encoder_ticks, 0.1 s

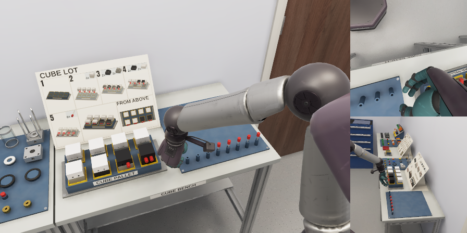R joints -13 24 19 103 -24 42 -85, 506 170 896, 60 -45 -66, -33 61 -72, 21, tips 15 29 124, 24 65 125, 7 65 125, -10 41 66, -21 39 60. Torso joints 586. Base. Camera -90 369 1602, 72 -22 -65, -31 -95 -2
1899,2323,2270,3217,1779,2528,1083,21,15,29,124,24,65,125,7,65,125,-10,41,66,-21,39,60,586,0,0,2048

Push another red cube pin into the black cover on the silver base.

2077,2335,2327,3171,1974,2603,926,22,15,28,124,24,65,125,7,65,125,-10,41,65,-21,39,60,586,0,0,2048
